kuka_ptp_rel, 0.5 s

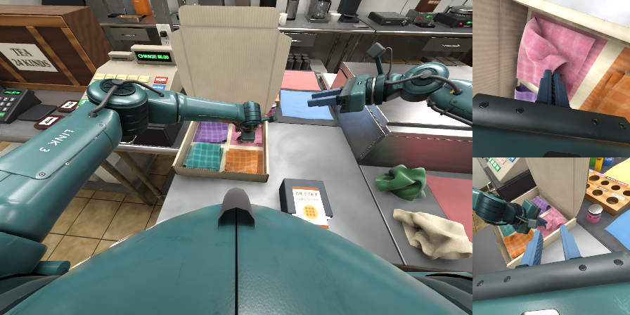R joints 76 73 -77 104 -56 39 -45, 529 -232 234, 49 73 -48, 83 -55 0, 30. L joints 86 1 -111 69 -122 60 -6, 592 -42 41, 54 -1 -84, -84 0 -55, 2. Torso joints 437. Base. Head 0 52. Camera 104 0 498, 62 0 -79, 0 -100 0

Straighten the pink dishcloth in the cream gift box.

L: PTP_REL {A1 0.02, A2 3.76, A3 0.07, A4 6.33, A5 -4.44, A6 -2.45, A7 5.28}
L: GRIP(0.0)
